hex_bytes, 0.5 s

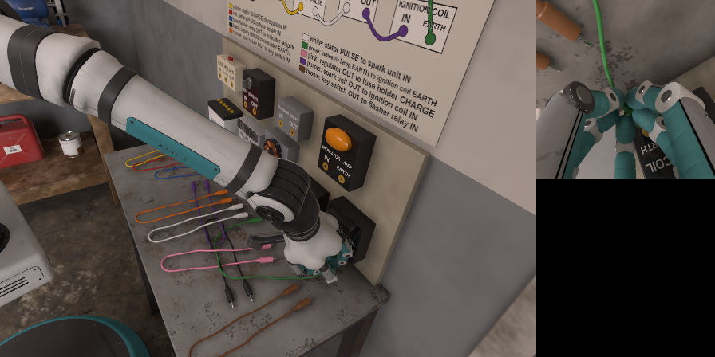R 136 501 419, 42 87 25, 75 -49 44, 13, tips 0 -15 147, 14 -5 146, 9 11 147, -9 11 147, -13 -4 146. Base. Camera 553, 3 59 80, 100 -5 0

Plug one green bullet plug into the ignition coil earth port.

80781D7E16DB807805E0E800800800800800800800800800800800800800800800800800800
